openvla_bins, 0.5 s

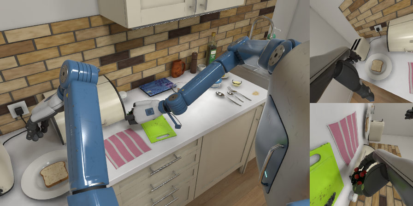R -95 71 1232, -38 5 92, -88 28 -38, 64, tips 22 19 176, 33 106 178, 9 102 179, -15 60 80, -31 59 72. L -319 105 789, 2 82 57, 98 9 -16, 136, tips 21 15 175, 30 -148 177, 6 -149 178, -18 -150 173, -40 -147 146. Camera 1765, -2 -82 -58

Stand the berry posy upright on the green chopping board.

134 119 116 104 135 119 91 128 128 128 128 128 128 128 128 128 128 128 128 128 128 128 128 128 128 128 128 128 255 128 128 128 128 128 128 128 128 128 128 128 128 128 128 128
